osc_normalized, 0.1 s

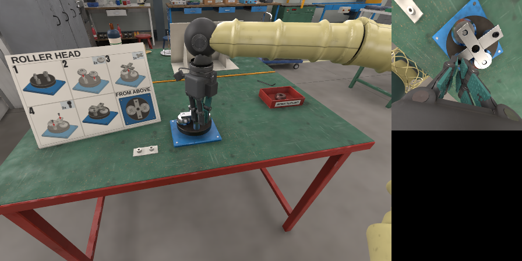R 609 -94 924, 0 0 -100, 63 -78 0, 8. Camera 135 -13 1264, 76 -11 -64, -14 -99 0

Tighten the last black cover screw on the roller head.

[-0.004, 0.019, 0.000, 0.000, -0.001, -0.264, 0.99]
